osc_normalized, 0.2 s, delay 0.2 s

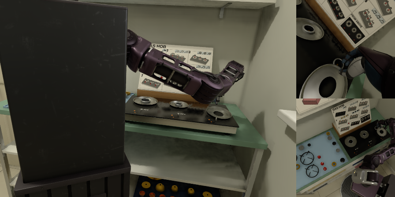R 141 -666 112, -3 1 -100, 95 -31 -3, 18, tips 13 24 104, 20 54 105, 5 55 105, -8 34 55, -18 33 50. Base. Camera -561 -5 417, 87 -37 -33, -37 -93 6

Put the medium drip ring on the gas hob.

[-0.003, 0.003, -0.049, 0.000, 0.000, 0.000, 0.55, 0.000, 0.000, 0.000, 0.000, 0.000, 0.000, 0.000, 0.000, 0.000, 0.000, 0.000, 0.000, 0.000, 0.000, 0.000, 0.000, 0.000, 0.000]
